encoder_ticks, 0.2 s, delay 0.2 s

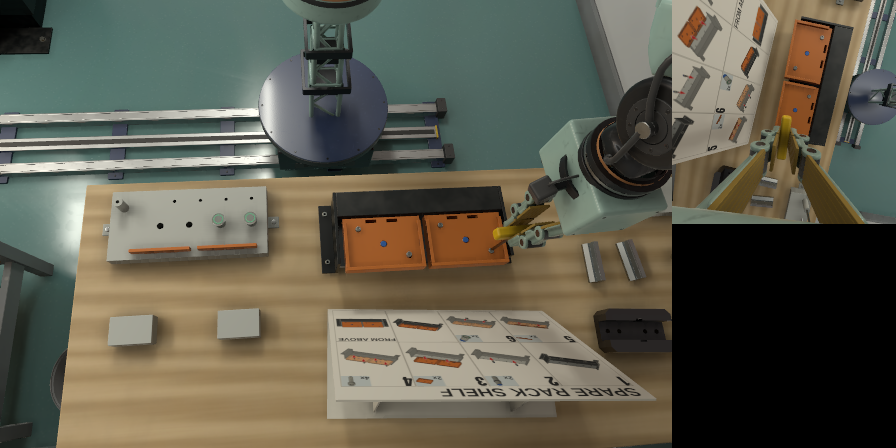R joints -18 45 102 0 33 -75, 776 244 203, 0 0 -100, -100 -6 0, 17. Torso joints 310. Base. Camera 977 -108 871, -32 8 -94, 7 100 6
1842,2556,3208,2048,2428,1194,17,310,0,0,2048

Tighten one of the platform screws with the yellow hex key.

1841,2556,3207,2047,2429,754,0,310,0,0,2048
